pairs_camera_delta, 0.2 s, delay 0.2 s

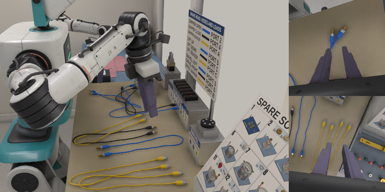R 19 41 829, 18 85 49, 39 40 -83, 27. L -239 -88 1513, -16 93 32, -4 -33 94, 27. Base. Camera 1497, 1 -90 -43

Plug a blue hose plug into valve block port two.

L: position x=-19 y=+11 z=-8 rotation rx=-1.0 ry=+9.0 rz=+4.8 | base forward=+0 left=+0 turn_left=+0.0
